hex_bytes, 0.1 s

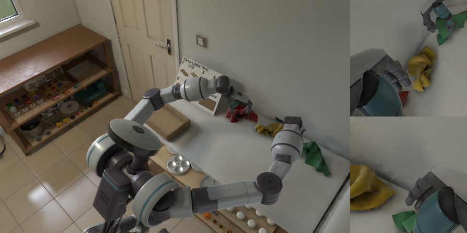R 643 1381 1154, -1 100 -1, 78 2 62, 60, tips 22 19 153, 30 98 155, 6 100 154. L 333 1279 1301, 0 100 0, -99 0 -17, 74, tips 21 -11 153, 30 -105 155, 6 -105 154. Base. Camera 2293, -4 71 71, 100 6 0

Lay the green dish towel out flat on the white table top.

7EE86389D80080080085D800800800800800800800800800800800800800800800616800800800800800800800800800800800800
